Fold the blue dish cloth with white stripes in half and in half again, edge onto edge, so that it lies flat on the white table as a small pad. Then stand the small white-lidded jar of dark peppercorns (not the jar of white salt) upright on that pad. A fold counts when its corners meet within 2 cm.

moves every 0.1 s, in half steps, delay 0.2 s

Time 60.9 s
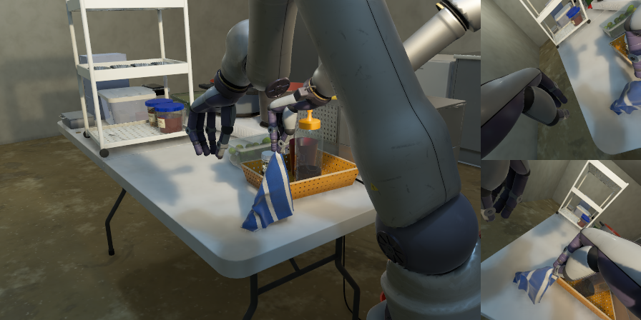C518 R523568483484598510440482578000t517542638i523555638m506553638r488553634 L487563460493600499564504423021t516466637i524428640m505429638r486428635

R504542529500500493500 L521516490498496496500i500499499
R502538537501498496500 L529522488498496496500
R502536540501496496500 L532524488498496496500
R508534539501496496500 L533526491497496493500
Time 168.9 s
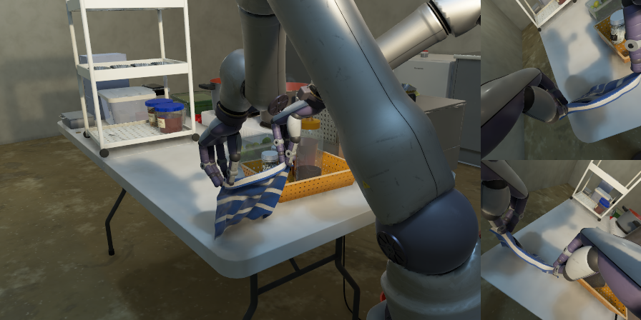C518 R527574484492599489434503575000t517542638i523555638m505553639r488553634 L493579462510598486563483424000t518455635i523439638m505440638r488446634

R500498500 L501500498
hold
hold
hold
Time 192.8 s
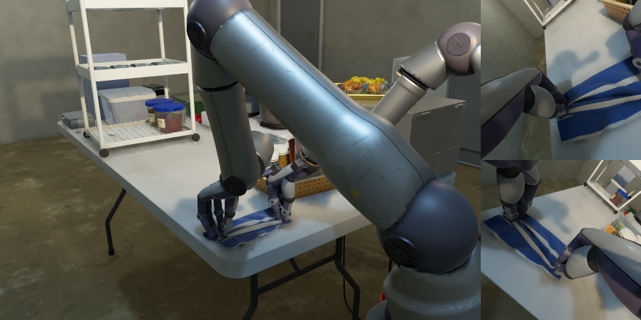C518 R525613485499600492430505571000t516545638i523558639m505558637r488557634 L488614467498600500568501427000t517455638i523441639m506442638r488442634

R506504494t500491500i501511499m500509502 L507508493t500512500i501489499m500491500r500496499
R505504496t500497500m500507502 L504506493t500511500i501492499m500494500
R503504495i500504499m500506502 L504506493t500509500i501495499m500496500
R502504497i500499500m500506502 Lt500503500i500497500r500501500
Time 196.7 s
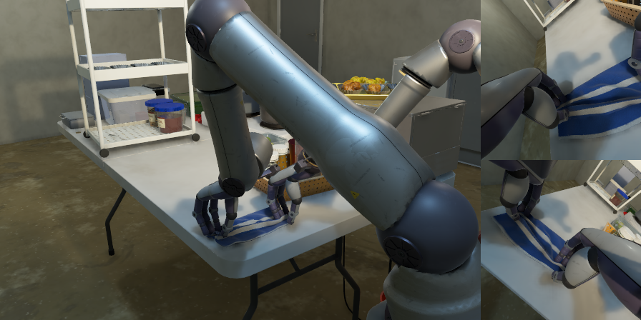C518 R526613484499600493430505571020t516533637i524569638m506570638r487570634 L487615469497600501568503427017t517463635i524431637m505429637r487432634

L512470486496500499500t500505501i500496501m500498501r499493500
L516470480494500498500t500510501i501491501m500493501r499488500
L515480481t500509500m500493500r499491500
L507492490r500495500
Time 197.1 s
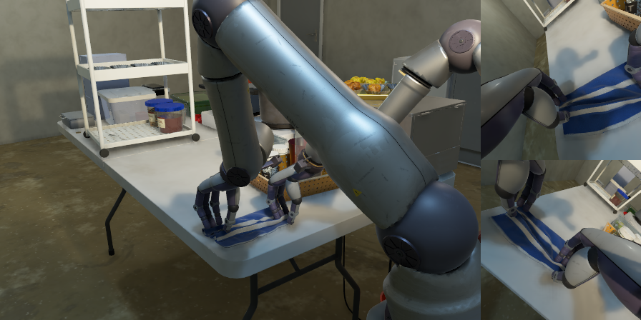C518 R526613484499600492430505571020t516533637i524569638m505569638r487570634 L489609466498600498568500426023t517468637i524429638m506428638r486429634

Lr500498500
hold
R500500500500500500500m500502502
L500500500
hold
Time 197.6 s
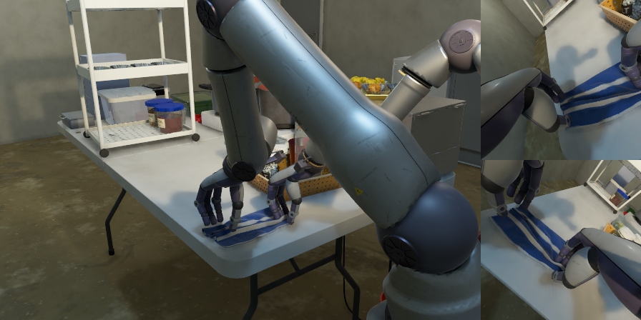C518 R526613484499600492430505571020t516533637i524569638m506570638r487570634 L490607464498600497568499426037t517475637i525422638m506421638r486421634

hold
hold
L501502506502502501500t500496500i500504500m500503500r500504500
L505506511t500495500i499505500m500509500r500505500
Rm500502500 L506510513503502502500t500495500i499506500m500510500r500505500
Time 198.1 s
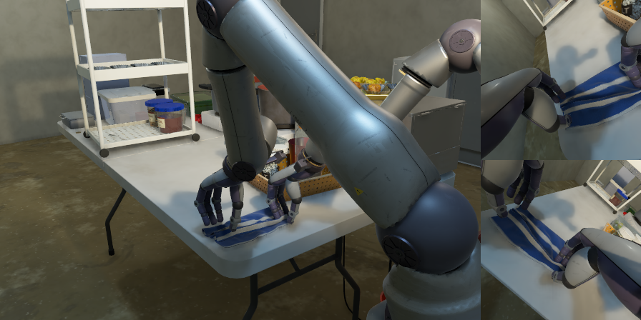C518 R526613484499600493430504571020t516533637i524569638m505570639r487570634 L490607465498600497568499426037t517475637i525422638m506422638r486421634

L506510516503504502500t500496500i499506500m500505500r500505500
Rm500501500 L506512513503504502500t500496500i500505500m500502500r500505500
L505512511t500496500m500501500
L503512507503502499500t500501500m500500501
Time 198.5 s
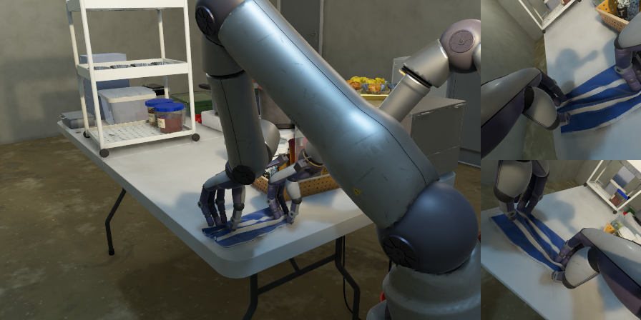C518 R526613484499600493430504571020t516533637i524569638m505570638r487570634 L491609468497600499566502425023t517469637i524430638m505431638r486428634

L501512506t500495499i500504499m500502500
L499512502t500498500i500501500m500501500
L500512500t500496499i500502499m500502499
L500512500t500500501i500498501m500499500
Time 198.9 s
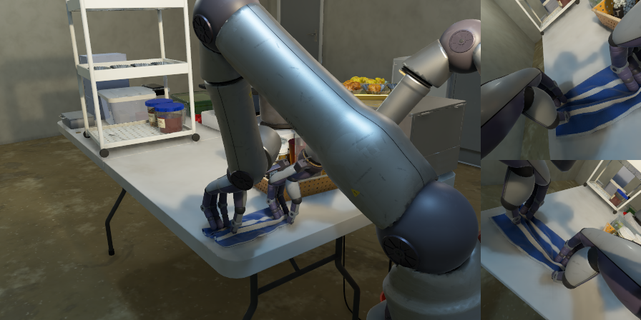C518 R526613484499600493430504571020t516533637i524569638m505570638r487570634 L492612469497600501565503424017t517466636i524433638m506432638r487431634

L500510500i500498500m500499500
L500506500
Rm500500499
hold
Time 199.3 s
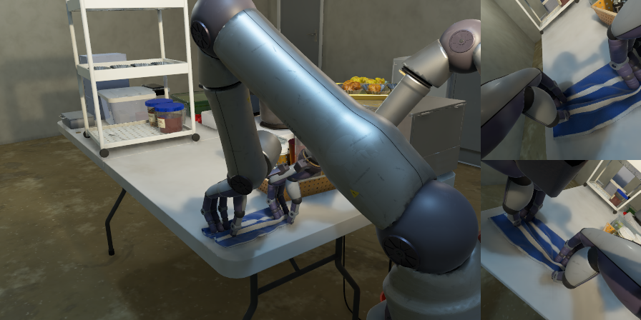C518 R526613484499600493430504571020t516533637i524569638m505570638r487570634 L492614469497600501565503424017t517465637i524432638m506432638r487431634

hold
Rm500500501 Lt500494499i500504500m500505500r500505500
hold
Lt500494500i500504500m500505500r500505500
Li500504500m500505500r500505500
Lt500497500i500504500m500505500r500505500
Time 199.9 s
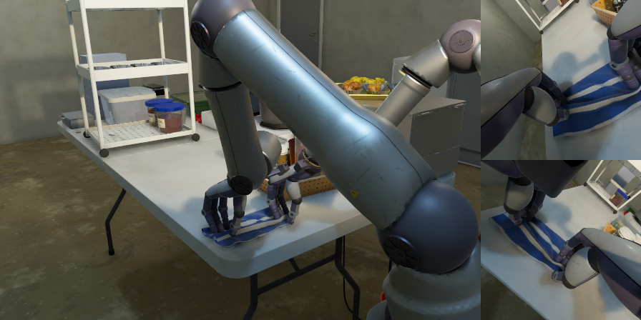C518 R526613484499600493430504571020t516533637i524569638m505569638r487570634 L492614469497600501565503424010t517461637i524435638m506435638r487435634

Lt500495500i500504500m500505500r500505500
Lt500495500i500505500m500505500r500505500
Lt500494500i500505500m500506500r500505500
Lt500492499i499506499m500506499r500505500
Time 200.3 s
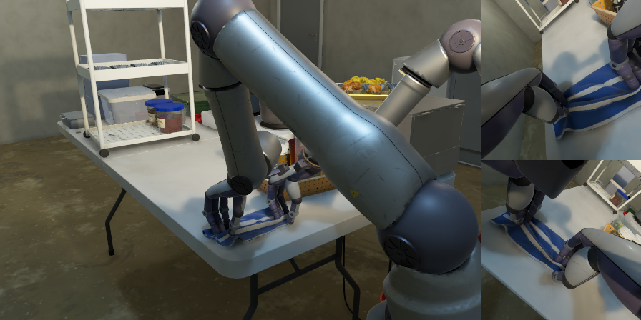C518 R526613484499600493430504571019t516533637i524569638m505569638r487570634 L492614469497600501565503424002t517458637i523439638m505441638r487440634

Lt500495499i499507499m500505499r500504500
hold
Lt501487496i500506498m500504498
Lt502478493i499509496m500506497
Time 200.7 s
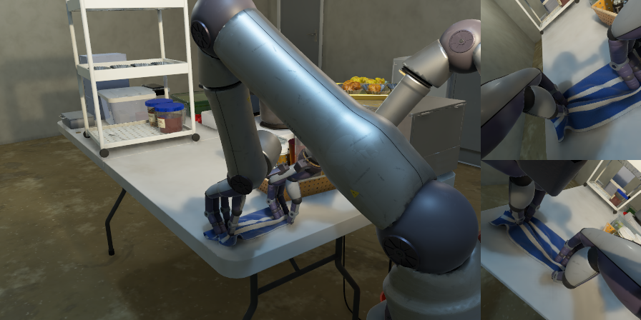C518 R526613484499600493430504571019t516533637i524569638m506569638r487570634 L492614469496600501565503424000t516458639i523442639m505444639r488446634

Lt503472490i499513495m500508496
hold
Lt503473490
Li499513494
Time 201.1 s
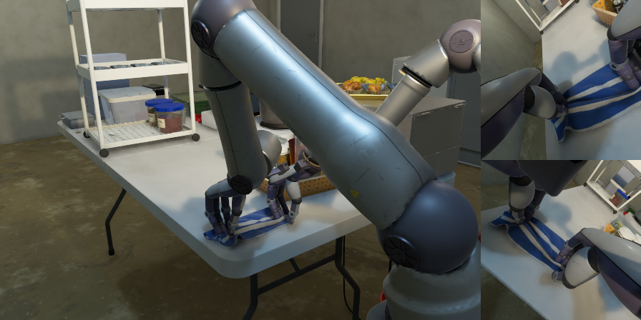C518 R526613484499600493430504571019t516533637i524569638m505569638r487570634 L492614469496600501565503424000t516457638i523442639m505445639r488447634

hold
hold
hold
hold
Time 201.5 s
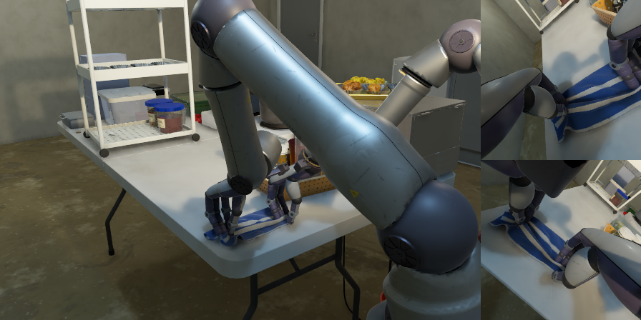C518 R526613484499600493430504571019t516533637i524569638m506569638r487570634 L492614469497600501565503424000t516456638i523442639m506445639r488447634

hold
L497496501
L498486503
L496476507
L495472511497500498500
L492470516493500496500
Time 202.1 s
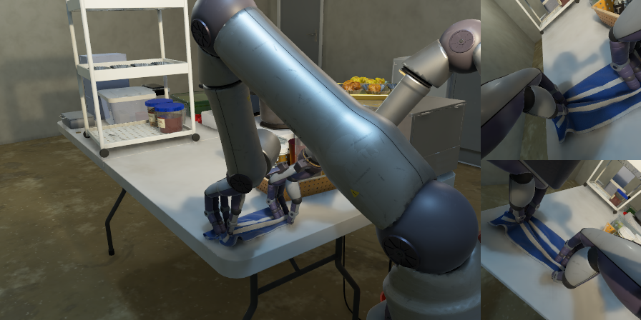C518 R526613484499600493430504571019t516533637i524569638m506569638r487570634 L492613469497600501565503424000t516456638i523442638m505444639r488447634

L488468521491500496500
L487470520491500496500
L491476518493500496500
L495484511
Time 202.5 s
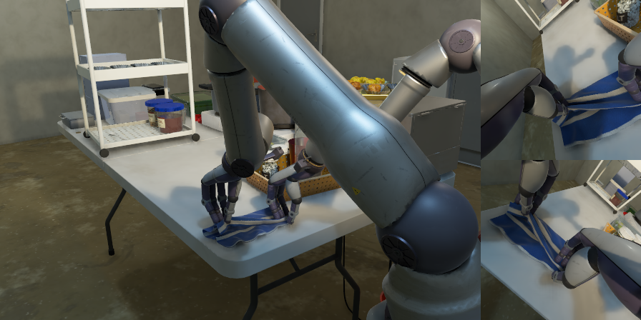C518 R526613484499600493430504571019t516533637i524569638m506569638r487570634 L490606472499600496565498424000t516456638i523442638m505444639r488448634

L498492506498500499500
hold
hold
hold
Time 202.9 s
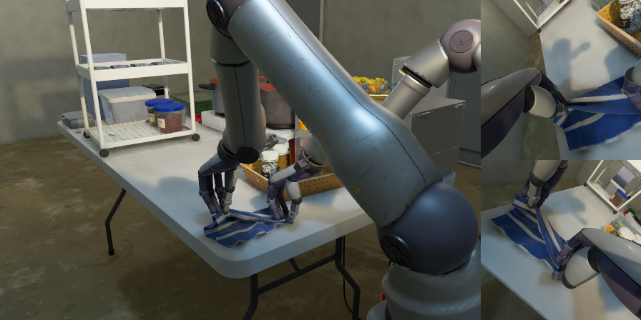C518 R526613484499600493430504571020t516533637i524569638m505569638r487570634 L489603475502600493565493424000t516456638i523442638m506444639r488448634

Rm500500499
hold
hold
Ri500500499
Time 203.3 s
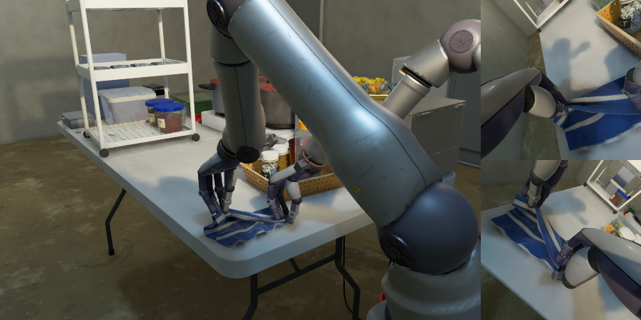C518 R526613484499600493430504571019t516533637i524569638m505569637r487570634 L489603475502600493565493424000t516456638i523442638m505444639r488448634

hold
Rm500500501
hold
Ri500500501
hold
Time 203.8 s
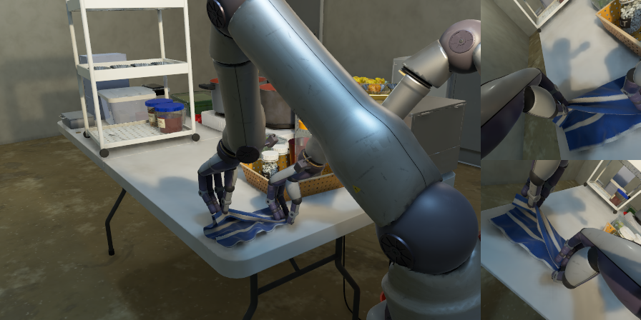C518 R526613484499600492430505571019t516533637i524569637m505569637r487570634 L489603475502600493565493424000t516456638i523442638m506444639r488448634

hold
hold
hold
hold
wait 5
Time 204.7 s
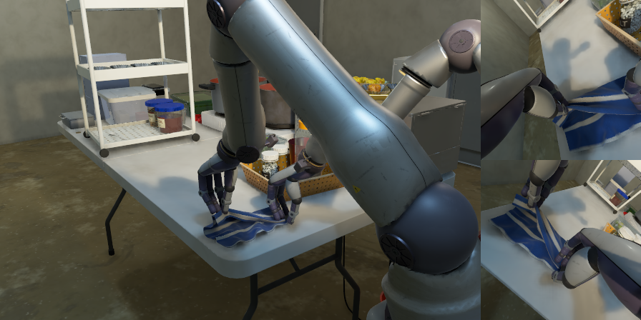C518 R526613484499600493430504571019t516533637i524569638m505569638r487570634 L489603475502600493565493424000t516456638i523442638m506444639r488448634

hold
hold
Rm500501500
hold
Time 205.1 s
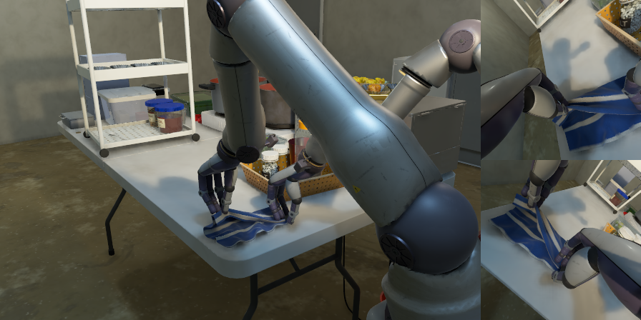C518 R526613484499600493430504571019t516533637i524569638m505569638r487570634 L489603475502600493565493424000t516456638i523442638m506444639r488448634

hold
hold
hold
hold
hold
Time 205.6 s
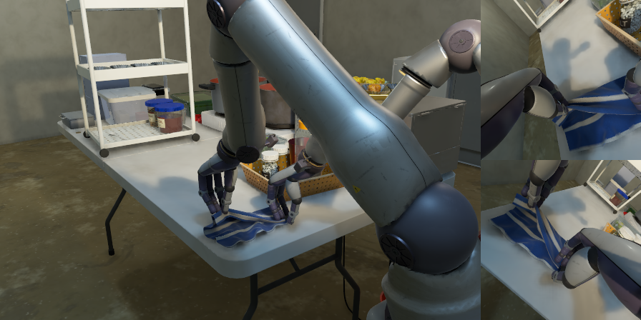C518 R526613484499600493430505571020t516533637i524569638m505570638r487570634 L489603475502600493565493424000t516456638i523442638m505444639r488448634

hold
hold
Rm500500501
hold
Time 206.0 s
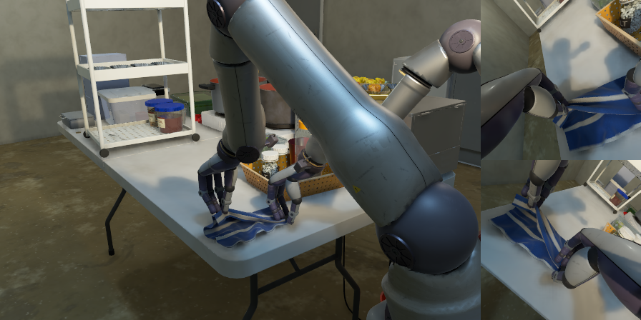C518 R526613484499600493430505571020t516533637i524569638m506570638r487570634 L489603475502600493565493424000t516456638i523442638m505444639r488448634

hold
hold
hold
hold
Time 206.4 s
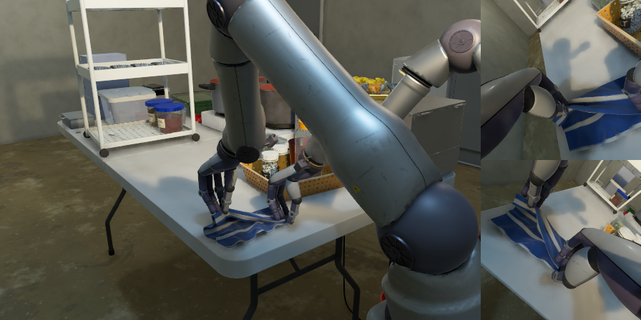C518 R526613484499600493430504571019t516533637i524569638m506569638r487570634 L489603475502600493565493424000t516456638i523442638m506444639r488448634

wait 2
Rm500501500
L501500498
L505502489496500495500
L509506480489500491500
L511508476488500489500
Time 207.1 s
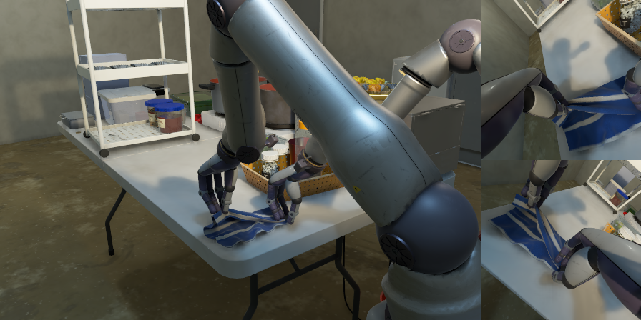C518 R526613484499600493430504571020t516533637i524569638m506569638r487570634 L489603475502600493565493424000t516456638i523442638m505444639r488448634

L514508476488500489500
L513510477487502491500
L513514480488502492500
L512514479488502492500
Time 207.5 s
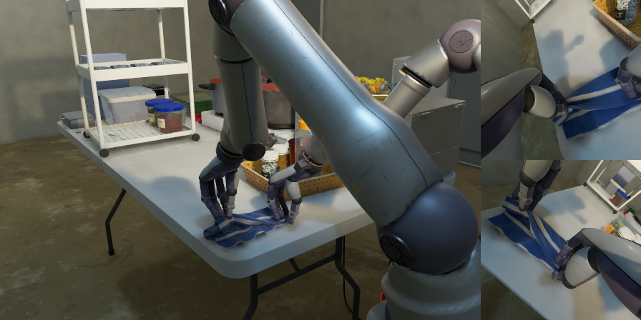C518 R526613484499600493430504571020t516533637i524569638m506569638r487570634 L491604470509598485564483425000t516456638i523442638m506444639r488448634

Rm500500499 L512514479489502491500
L511518481491504492500
L509520482492504494500
Rm500500501 L507512490
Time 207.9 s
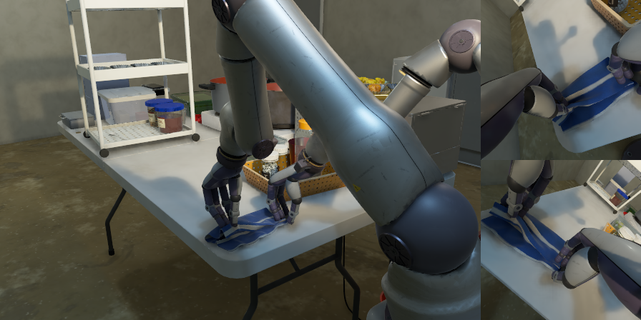C518 R526613484499600493430504571020t516533637i524569638m505569638r487570634 L494607465515596476561472426000t516456638i523442638m505444639r488448634

Rm500500501
hold
hold
hold
hold
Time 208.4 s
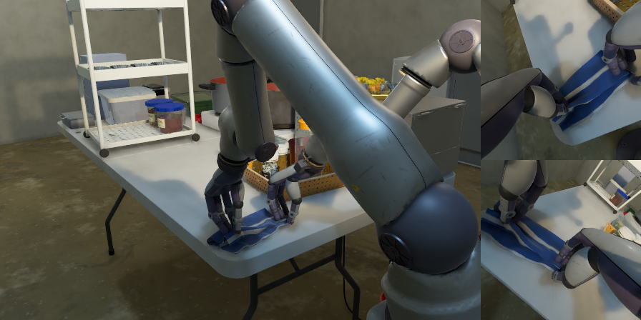C518 R526613484499600493430504571019t516533637i524569638m505569638r487570634 L496609462517595473559468426000t516456638i523442638m506444639r488448634

hold
hold
hold
hold
hold
Rm500501500
hold
hold
hold
hold
hold
hold
hold
Rm500500501
hold
hold
hold
Rm500501500
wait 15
R500492500
R499482502
R498476503
R498474503
R498472503
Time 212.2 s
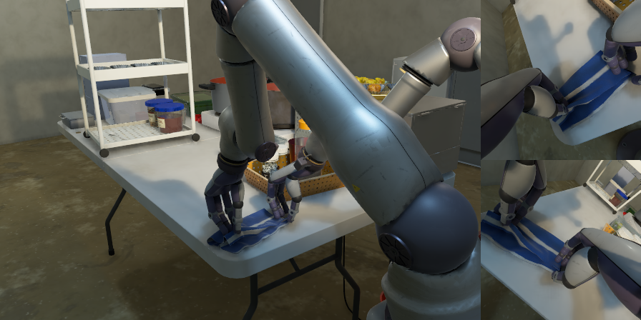C518 R526611484499600492430505571020t516533637i524569638m506570638r487570634 L496609462517595473559468426000t516456638i523442638m506444639r488448634

R497476501
R498486499
R500496500
hold
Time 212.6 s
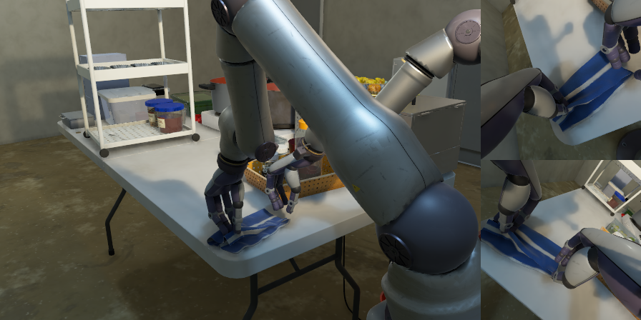C518 R526605484499600492430505571020t516533637i524569638m505570638r487570634 L496609462517595473559468426000t516456638i523442638m506444639r488448634

hold
R494502487
R488504468
R482506452
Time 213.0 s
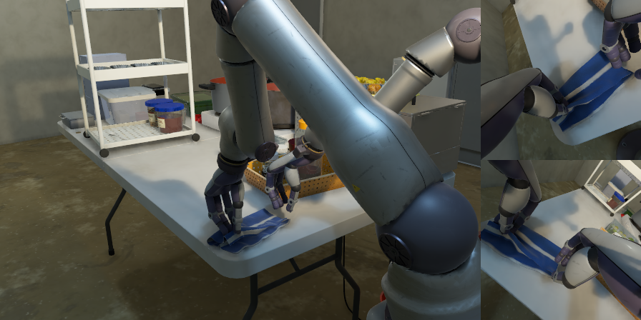C518 R526605484499600492430505571020t516533637i524569638m506570638r487570634 L496609462517595473559468426000t516456638i523442638m505444639r488448634

R479508442
R475508440
R477510441
R482512452
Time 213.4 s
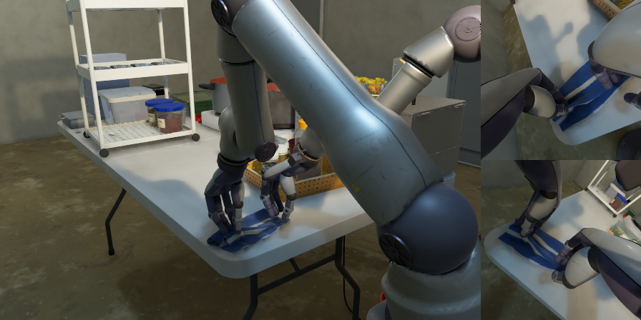C518 R521606473499600493430504571020t516533637i524569638m506570638r487570634 L496609462517595473559468426000t516456638i523442638m505444639r488448634

R486516467
R490520483
R494522494
R497524501
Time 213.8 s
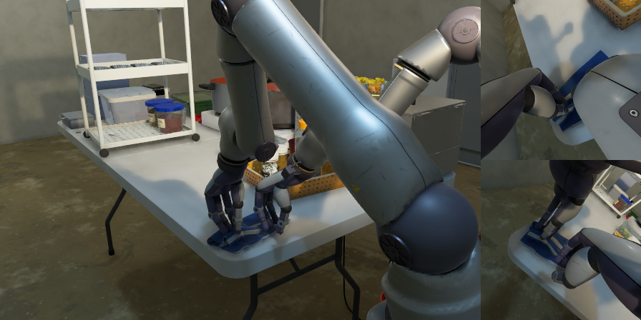C518 R517609464499600493430504571020t516533637i524569638m506570638r487570634 L496609462517595473559468426000t516456638i523442638m505444639r488448634

R498522503
R501512503
Rm500501501
hold
